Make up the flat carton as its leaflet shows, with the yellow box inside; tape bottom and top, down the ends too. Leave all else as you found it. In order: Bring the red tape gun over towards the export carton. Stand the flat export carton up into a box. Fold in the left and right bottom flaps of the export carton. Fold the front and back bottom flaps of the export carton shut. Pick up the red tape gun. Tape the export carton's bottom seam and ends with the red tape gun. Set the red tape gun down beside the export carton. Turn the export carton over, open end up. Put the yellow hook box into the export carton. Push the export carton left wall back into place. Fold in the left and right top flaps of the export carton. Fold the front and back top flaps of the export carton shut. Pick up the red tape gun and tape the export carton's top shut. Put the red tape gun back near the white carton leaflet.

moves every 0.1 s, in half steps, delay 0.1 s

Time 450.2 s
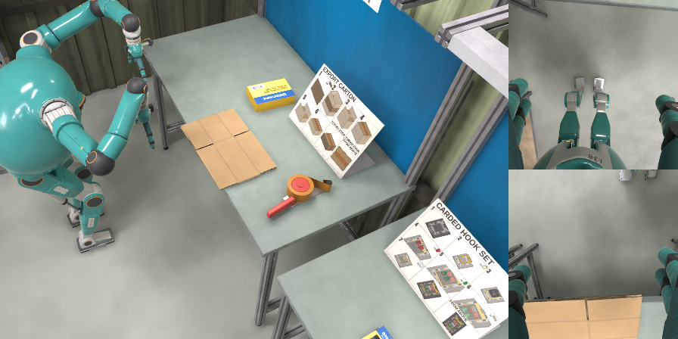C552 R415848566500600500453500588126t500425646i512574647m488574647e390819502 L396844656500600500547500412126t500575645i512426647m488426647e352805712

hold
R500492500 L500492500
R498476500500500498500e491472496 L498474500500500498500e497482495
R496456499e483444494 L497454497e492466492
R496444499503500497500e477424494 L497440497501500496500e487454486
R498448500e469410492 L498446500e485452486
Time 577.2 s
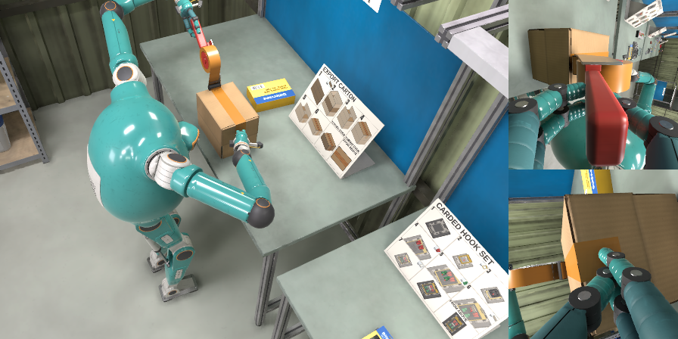C552 R510850575499534594500594466000t500523642i512514656m488518657e525811449 L461804672545553428526415454015t500519646i512487644m488487645e377782667

Rt500515489 Lt500467483i500522489
Rt500516488 L500500500498500500500
Rt500515489 L500502502493500496500
Rt500516488 L497504505487500493500
Rt500515489 L494504509484500490500
Rt500516488 L491504510482500489500
Rt500515489 L491506512485500492500t500466482i500521491m500524488
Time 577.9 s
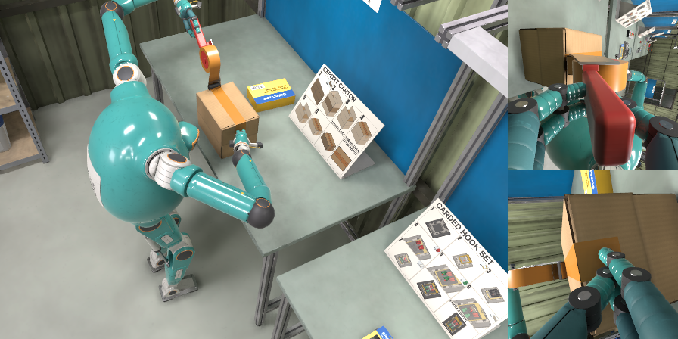C552 R510850575499534594500594466000t500523642i512514656m488518657e525811449 L461805673548545425522411460015t500520646i512487643m488487644e377783668

Rt500516488 L492510515489500495500
Rt500515489 L492512515489500495500
Rt500516488 L493514513489500493500t500465481i500519492m500522489
Rt500515489 L493516511491500494500
Rt500516488 L494516507493500496500
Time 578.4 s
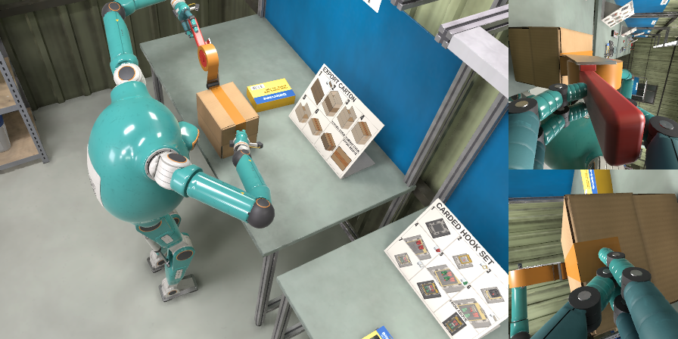C552 R510850575499534594500594466000t500523642i512514656m488518657e525811449 L458808676550534420516406470015t500520647i512488643m488488644e378784668

Rt500515489 L497510503
Rt500516488
Rt500515489
Rt500516488
Rt500515489
Rt500516488 L500496502t500464480i500518493m500522491
Rt500515489 L499492504
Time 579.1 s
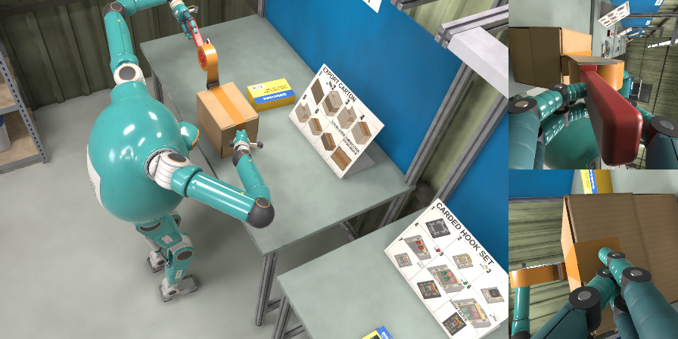C552 R510850575499534594500594466000t500523642i512514656m488518657e525811449 L458810677551531420515405473015t500520647i512487643m488488644e379785669

Rt500516488 L497492503
Rt500515489 L497494503
Rt500516488 L497496503
Rt500515489 L498500501
Rt500516488
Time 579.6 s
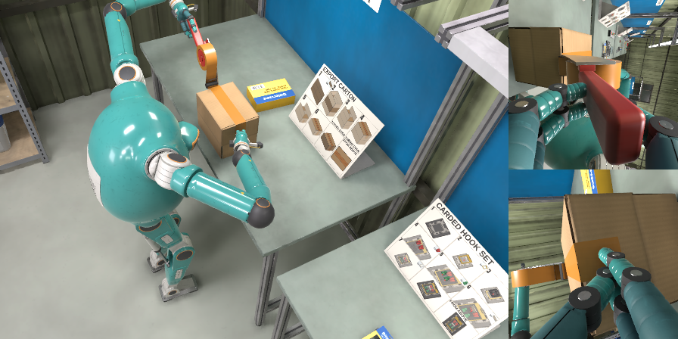C552 R510850575499534594500594466000t500523642i512514656m488518657e525811449 L457809679550532420515405472016t500520647i512487643m488487644e379784669

Rt500515489 L500500502
Rt500516488
Rt500515489
Rt500516488
Rt500515489 L498502501
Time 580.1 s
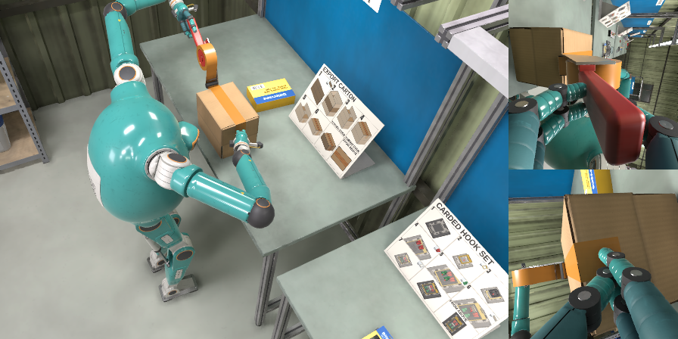C552 R510850575499534594500594466000t500523642i512514656m488518657e525811449 L457809679550532420515405472016t500520647i512487643m488487644e379785669

Rt500516488 L497506503
Rt500515489 L497508503498502500500t500464479i500517494m500521491
Rt500516488 L500510500500502500500
Rt500515489 L500510498497500497500
Rt500516488 L501508496493498496500
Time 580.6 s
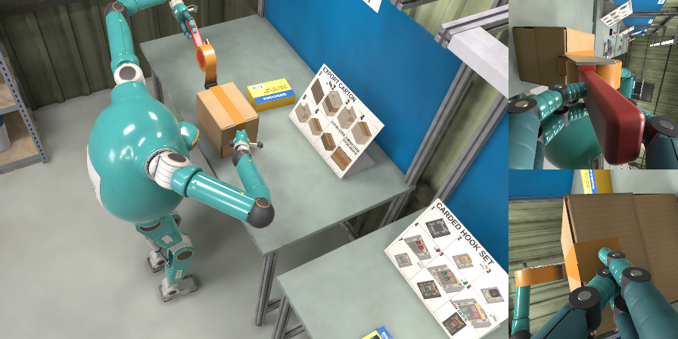C552 R510850575499534594500594466000t500523642i512514656m488518657e525811449 L457812679549533420516406471016t500520647i512487643m488487644e380785669

Rt500515489 L501504496485500492500
Rt500516488 L501502496480500489500
Rt500515489 L503502497478500488500
Rt500516488 L503502495480500489500
Rt500515489 L501506496487500493500t500463477m500520492
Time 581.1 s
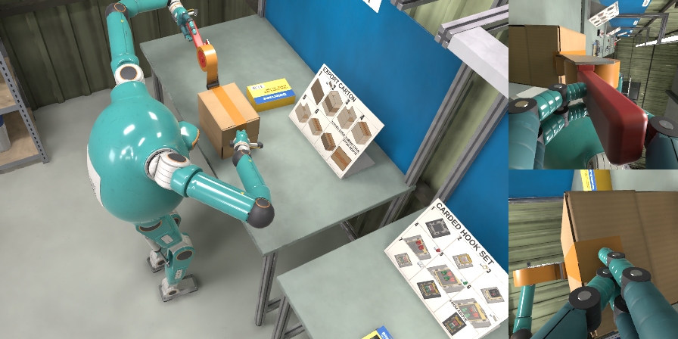C552 R510850575499534594500594466000t500523642i512514656m488518657e525811449 L457813679552519417509402484016t500520647i512487643m488487644e382786670

Rt500516488 L500504500493500496500t500464478
Rt500515489 L500502500
Rt500516488
Rt500515489
Rt500516488 Li500516495m500520493
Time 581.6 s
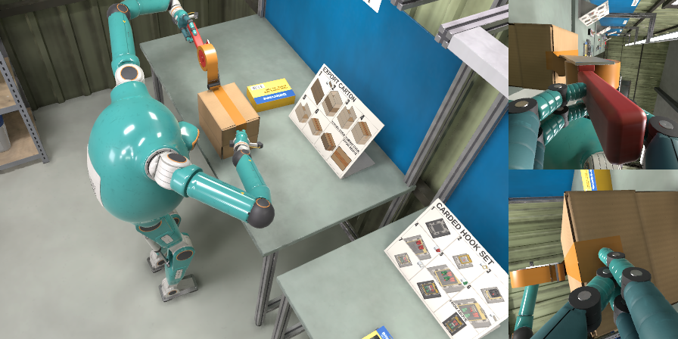C552 R510850575499534594500594466000t500523642i512514656m488518657e525811449 L457814679552515416507401487016t500520646i512487643m488487644e382787670

Rt500515489 L500496500
Rt500516488 L500488506502502500500t500463477
Rt500515489 L503480511505502503500
Rt500516488 L505478514509502504500
Rt500515489 L505482512511504505500
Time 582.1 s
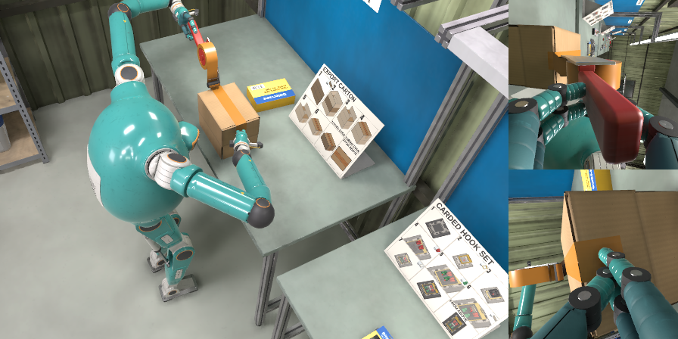C552 R510850575499534594500594466000t500523642i512514656m488518657e525811449 L458811681551521416510402481016t500519646i512486644m488486645e384786671

Rt500516488 L503488505511502507500
Rt500515489 L502496499511500507500
Rt500516488 L501508494507500504500
Rt500515489 L504518491506500501500
Rt500516488 L504524491
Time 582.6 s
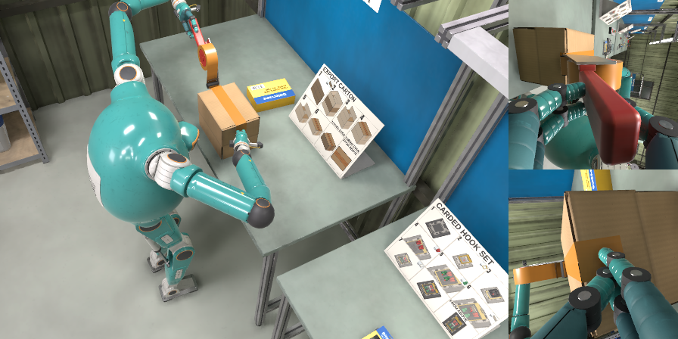C552 R510850575499534594500594466000t500523642i512514656m488518657e525811449 L459811681548533419515406471016t500519646i512486644m488486645e384785670

Rt500515489 L504524493497500497500
Rt500516488 L501518494489500495500
Rt500515489 L501510496483500492500
Rt500516488 L501506496482500489500
Rt500515489 L501510494482500491500
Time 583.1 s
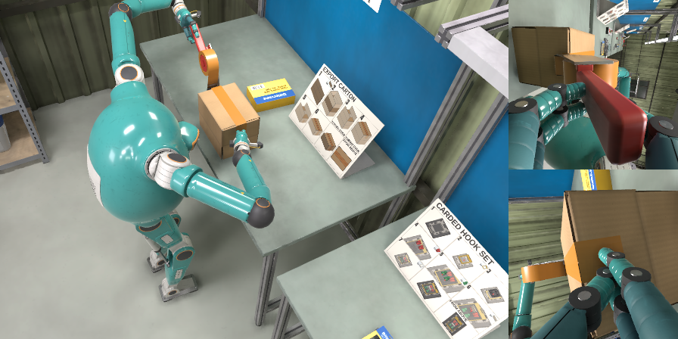C552 R510850575499534594500594466000t500523642i512514656m488518657e524810449 L459817679550526417512403477016t500519646i512486644m488486645e384787671

Rt500516488 L501516494485502494500
Rt500515489m500493499 L501522494
Rt500516488 L504526493
Rt500515489m500492498 L504524493
Rt500516488m500491498 L502522492t500463476i500517496m500521493
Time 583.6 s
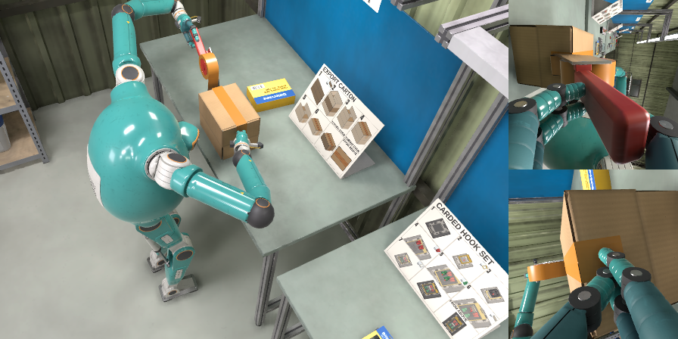C552 R511850575499534594500594466000t500523642i512514656m488518657e524810449 L459822679549523416511403480016t500519646i512486644m488486645e386788672

Rt500515489m500490498 L504518493
Rt500516488m500491498 L504510493
Rt500515489m500490497
Rt500516488i500495499m500489497
Rt500515489m500489497
Rt500516488m500488496 L501494494493500496500
Rt500515489m500487496 L498486500502500500500
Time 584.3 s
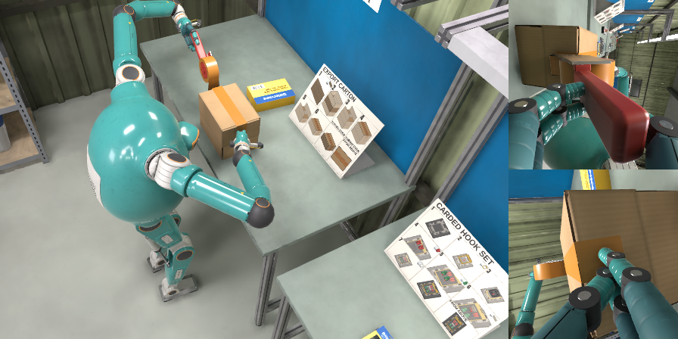C552 R511850575499534594500594466000t500523642i512514656m488518657e524810449 L460826679549523416511403480017t500519646i512485644m488485645e387789672

Rt500516488m500490496 L494476507511500505500
Rt500514490m500496499 L492468515517500508500
Rt500516488m500496500 L489464518522502512500t500463475i500518494
Rt500514490m500496500 L490458516526500513500t500465476i500520493m500524491
Rt500515489i500494499 L493456511528500513500i500522492m500525490
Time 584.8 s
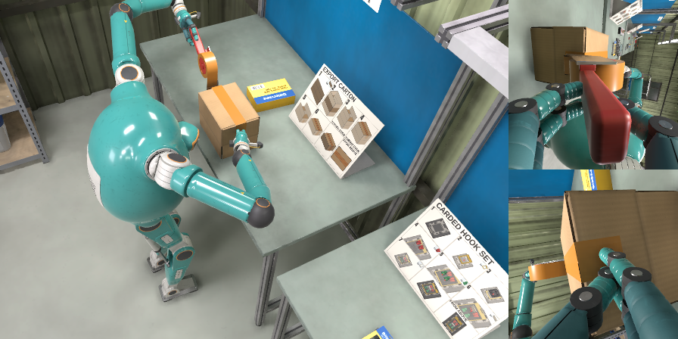C552 R510850575499534594500594466000t500524642i512515656m488514656e525811449 L458820682546539421518408465016t500516645i512483646m488484646e384786671

Rt500514490m500498500 L502446492529500515500
Rt500515489 L512436476529500515500
Rt500513490i500494499 L518434467530500514500
Rm500495499 L519436466530500514500
Rt500515489 L515442471526500513500e513472491
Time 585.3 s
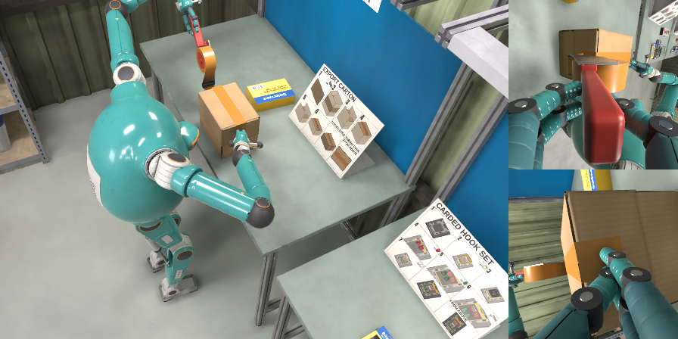C552 R510850575499534594500594466000t500525641i512515656m488516657e525811449 L459806680538568437531426440016t500516644i512483646m488483647e381781668

Rm500495499 L514454477520500511500e516472494
Rt500514490i500497500 L508470485511500505500e511486499
Rt500515489i500494499m500496499 L501488496502500500500t500467478i500524490m500527489
Rt500513490i500495499
L500500500
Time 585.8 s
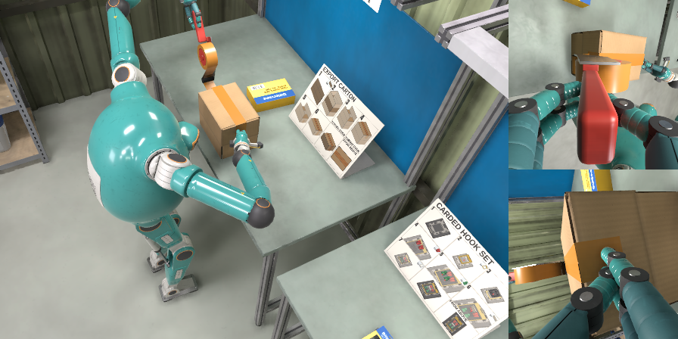C552 R510850575499534594500594466000t500525642i512517657m488515656e524811449 L462797675532580450537441428016t500515644i512482647m488483647e384776667

Rt500515489m500498500 L500498500498500500500
Rt500514490i500496499 L499490506502500500500
Rm500497500 L497482512507502504500
Ri500493499m500495499 L496478516509502504500
L498478518511502505500
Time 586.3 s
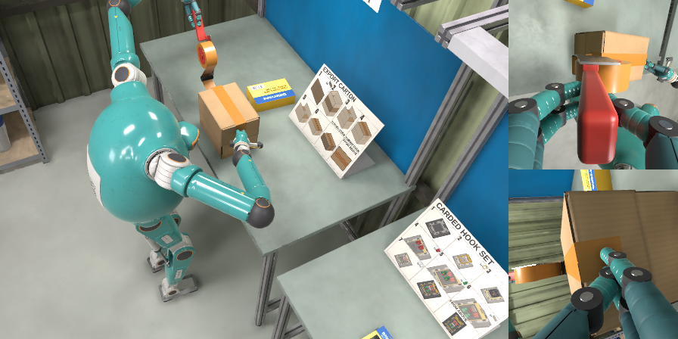C552 R510850575499534594500594466000t500525641i512516656m488516657e525811449 L461795677530583453538445426016t500515644i512482647m488483647e386775667

Rt500515489 L498478518509502504500
Rt500513490i500496499 L499482514507502504500
Ri500495499 L500490508
Rt500515489m500496499 L500494502500500500500t500468479m500527488
Rt500514490i500497500 L500498500500500500500
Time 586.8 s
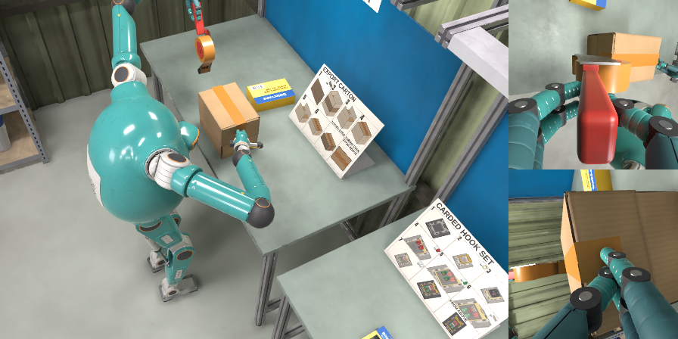C552 R510850575499534594500594466000t500525642i512516656m488515656e525811449 L461791681526588459538452421016t500515644i512482647m488483647e390773667

hold
R500500498i500495499m500498500 L500500500498498500500
R501496494i500492498 L501506502497486503500
R503492488 L503514505498472510500
R505488481i500496499m500496499 L504524509496454517500
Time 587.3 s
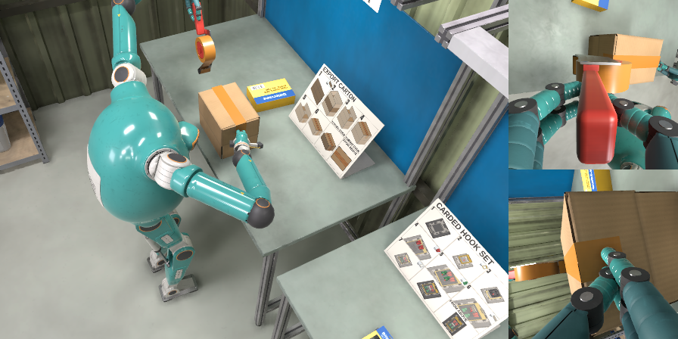C552 R510850575499534594500594466000t500525641i512516657m488516657e524810449 L461792681526588461543453423016t500515644i512482647m488483647e389773667

R507486473500498500500i500494499m500495499 L507532512495438521500
R508482469i500493499m500496499 L509538513494428525500
R508482469m500497500 L511540513494426525500
R508484469500498500500i500493499 L511540513494426525500
R507484471 L511538513493426527500e505496497
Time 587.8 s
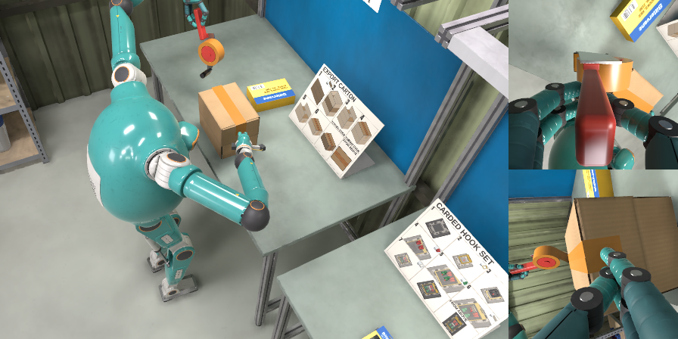C552 R512845567498534594500594466000t500525641i512516657m488516657e518802440 L464803685526593474589467469016t500515644i512482647m488483647e387775668

R507484471500498500500i500496499m500493499 L512538511493426527500t500469480i500525489e511494499
R509484473t500515489i500495499m500492498 L512538511494426525500e515494499
R507490481t500513490 L511542513496426526500
R505492489i500493499 L511540515494430523500
R501498494m500496499 L509552515493446519500
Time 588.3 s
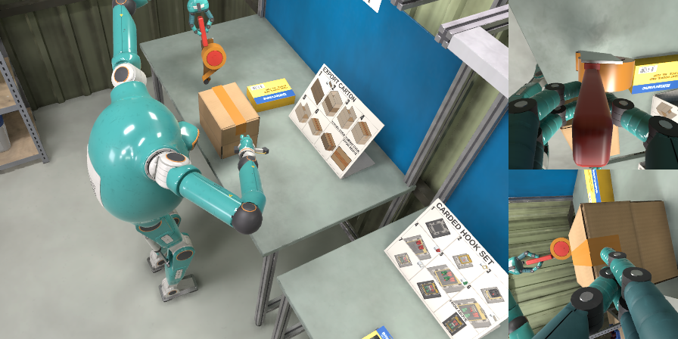C552 R514841560497534594501594466000t500525641i512516657m488515656e513796435 L467815689515598484592492537015t500515644i512482647m488483647e392773668

Rt500515489m500497500 L504560516491464510500
Rt500514490i500495499m500498500 L495568519490480500500
Rm500496499 L485570527487492493500
L469558542484500488500
Ri500496499m500495499 L457542555483502485500t500470482i500526488m500528487
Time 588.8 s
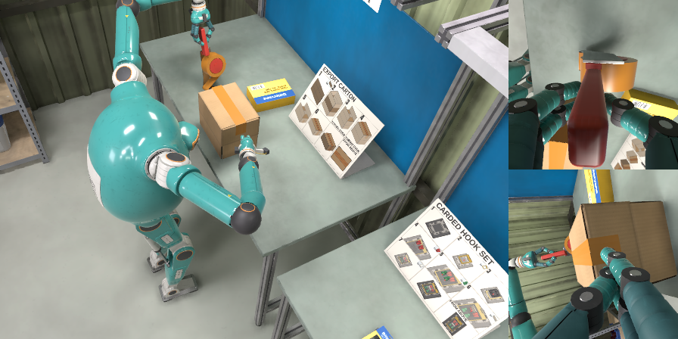C552 R514841560497534594501594466000t500525641i512516657m488515656e513796434 L466833694515596477581501559015t500515643i512482647m488482647e392779670

Rt500515489m500497500 L454536561485500486500
Rt500513490i500493499m500494499 L454540561490500491500
Rm500495499 L456546559499500498500e513510505
L459554556505500503500e517512506
Rt500514490i500495499m500495499 L462562552507500506500
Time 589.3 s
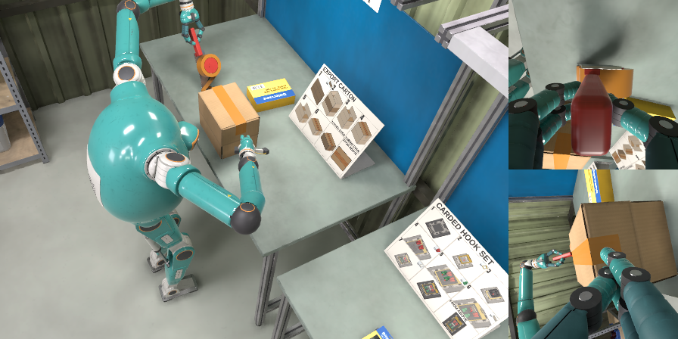C552 R514841560497534594501594466000t500524642i512516657m488515657e513796434 L455842709523592468581500559015t500515644i512482647m488483646e393783671

Rm500496499 L465570549507502506500
L470572546509502504500
Rt500515489i500496499m500496499 L473576541509500504500
Rt500513490m500494499 L474580537509500504500
Ri500497500 L478584532509500504500i500527487m500526489
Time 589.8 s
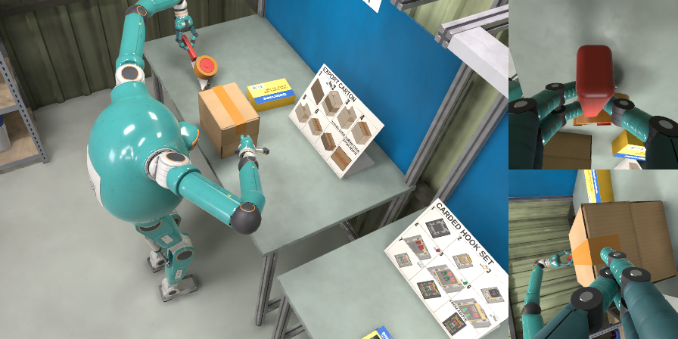C552 R514841560497534594501594466000t500525641i512516657m488515656e513796434 L445861722519594472581501558016t500515644i512482647m488484646e400791674

L484584525509500504500
Rt500514490m500497500 L489582520509500504500
Ri500492499m500496499 L495564513
Rt500514490i500492498m500494499 L498544508
Rt500515489m500494499 L499522504
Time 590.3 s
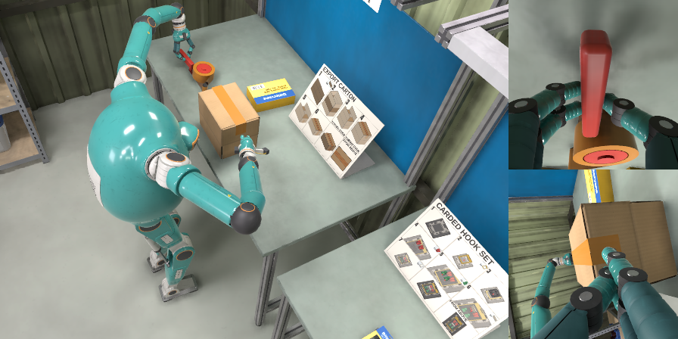C552 R514841560497534594501594466000t500525642i512518657m488515657e513796434 L440883729516596476582501558015t500515644i512483647m488483646e407806676

Rt500514490m500495499
Ri500495499
Rt500513491i500494499 L501502502503498503500
Rm500495499
Ri500493499m500496499
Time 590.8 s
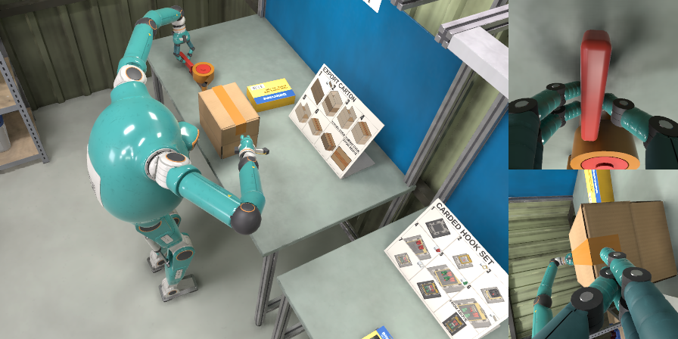C552 R514841560497534594501594466000t500525641i512516656m488515657e513796434 L440885729516596477581501558015t500515644i512483647m488483646e406805676

Rt500510493i500497500 L500502502502500500500
Rt500496502i500506500m500506500
Rt500465513i500524499m500527500
Rt500432513i500547494m500547496
Rt500408506i500554492m500552494
Rt500422495i500540492m500544490
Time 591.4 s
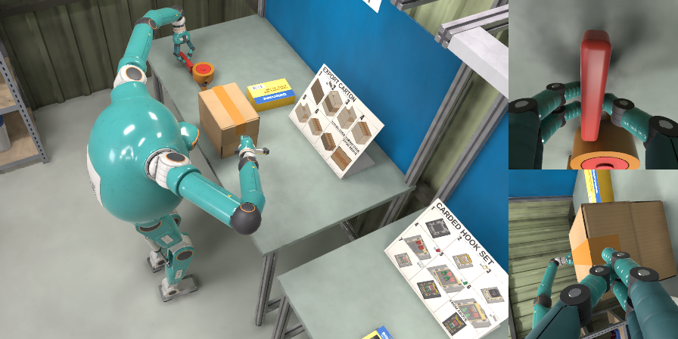C552 R514841560497534594501594466041t500484655i512543656m488542656e513796434 L440885729516596477582500558015t500515644i512483647m488483646e406805676

Ri500522493m500523492
hold
hold
Rt500498499i500502499 L500498500498500500500t500470483i500527486
hold
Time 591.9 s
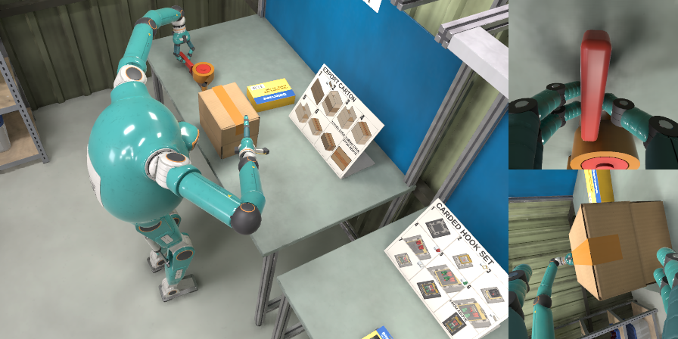C552 R514841560497534594501594466126t500426646i512574647m488573647e513796434 L440885729516596477582500558015t500515644i512483647m488483646e407806676

hold
hold
L500498500498500500500
hold
hold
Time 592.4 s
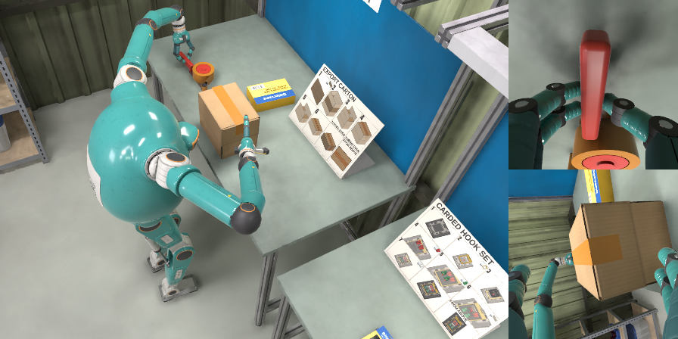C552 R514841560497534594501594466126t500425645i512574647m488574647e513796434 L440885729517595474582501558015t500515644i512483647m488483646e407807676

hold
Rt500501500i500499500m500499500 Lt500471484i500526487m500525490
R502502500499500506500t500510500i500491500m500491500 L500502500504500501500t500485494i500513495m500513497
R501506502497500514500t500513500i500488500m500488500 Lt500501500i500500501m500501500
R501508504494502525500t500511500i500489500m500489500 Lt500502500i500498500m500499500
R502512507493504535500t500508500i500490500m500489500 L501498502t500502499i500498499m500498499
